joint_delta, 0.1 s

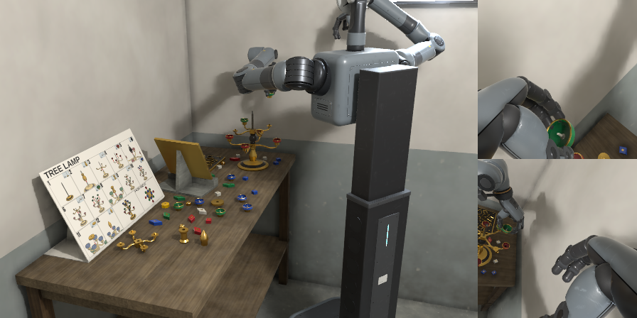R joints 25 94 28 128 104 -97 40, 422 -290 643, 0 1 -100, 99 16 1, 58, tips 17 10 123, 27 84 124, 6 84 124, -13 40 66. L joints 73 26 -52 72 75 -65 -7, 680 -60 371, 1 0 -100, -49 87 0, 33, tips 17 -23 123, 26 -72 124, 6 -72 124, -13 -42 57. Torso joints 829. Base. Camera -1142 1172 810, 82 -47 -34, -50 -86 -2

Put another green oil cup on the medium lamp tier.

R500500500500500500500499t500501500i500499500m500500500r500500500 L487497495498493512495485t502484496i499510498m500508498r500501500 B500500500
